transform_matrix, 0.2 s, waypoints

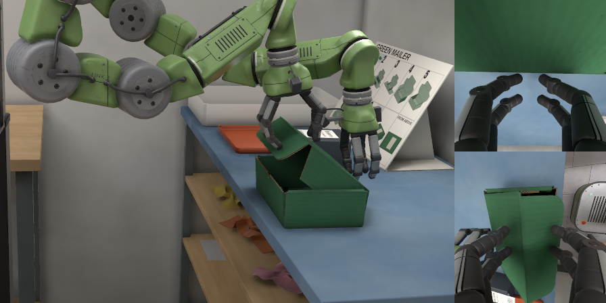R 511 -54 162, 22 1 -98, -98 -5 -22, 60, tips 19 -38 147, 18 38 146, -18 39 146, -18 -38 147. L 677 16 71, 14 1 -99, -4 100 0, 23, tips 19 20 146, 18 -20 146, -18 -20 147, -18 19 146. Base. Camera 162 -1470 531, 15 95 -27, 99 -14 5
right matrix: 0.047 -0.975 0.216 0.511 -0.999 -0.046 0.010 -0.054 0.000 -0.216 -0.976 0.162; gripper: 0.060; thumb: 0.019 -0.038 0.147; index: 0.018 0.038 0.146; middle: -0.018 0.039 0.146; ring: -0.018 -0.038 0.147
left matrix: -0.989 -0.042 0.141 0.677 -0.042 0.999 0.005 0.016 -0.141 -0.001 -0.990 0.071; gripper: 0.023; thumb: 0.019 0.020 0.146; index: 0.018 -0.020 0.146; middle: -0.018 -0.020 0.147; ring: -0.018 0.019 0.146
base: 0.000 0.000 0.000

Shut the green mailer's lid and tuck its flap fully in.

right matrix: 0.047 -0.944 0.325 0.516 -0.999 -0.043 0.018 -0.054 -0.003 -0.326 -0.945 0.152; gripper: 0.061; index: 0.018 0.039 0.146; middle: -0.018 0.037 0.147
left matrix: -0.989 -0.039 0.142 0.672 -0.039 0.999 0.003 0.016 -0.142 -0.002 -0.990 0.069; ring: -0.018 0.020 0.146
